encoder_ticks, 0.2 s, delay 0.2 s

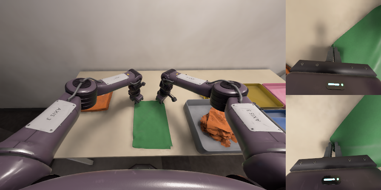R joints 77 17 -102 52 -65 -4 81, 611 -146 19, 10 0 -99, -71 70 -7, 9. L joints 78 2 -108 43 -64 1 89, 610 52 20, 10 0 -99, -70 -71 -8, 2. Torso joints 769. Base. Head 0 50. Camera 134 -1 680, 64 0 -77, 0 -100 0
2923,2241,883,2644,1313,2004,2973,9,2937,2065,816,2532,1317,2056,3064,2,769,0,0,2048,2049,2618

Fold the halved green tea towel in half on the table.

2924,2233,879,2612,1314,2019,2952,24,2937,2065,816,2532,1317,2056,3065,1,769,0,0,2048,2048,2618
